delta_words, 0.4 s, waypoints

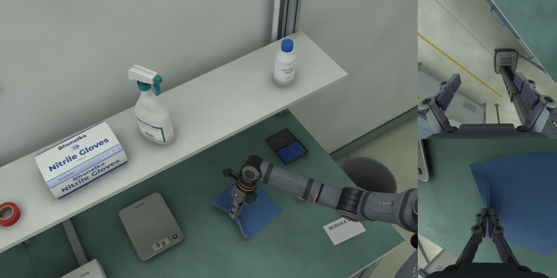R 4 1428 682, -28 93 -24, 71 37 60, 2. L 22 1000 8, 0 100 0, 27 0 96, 106. Camera 1469, -5 82 57, 100 6 0

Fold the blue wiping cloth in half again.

R right 2 up 2 away 3 tipnear 2 tipleft 3 close 2 L left 1 down 1 near 1 tipaway 0
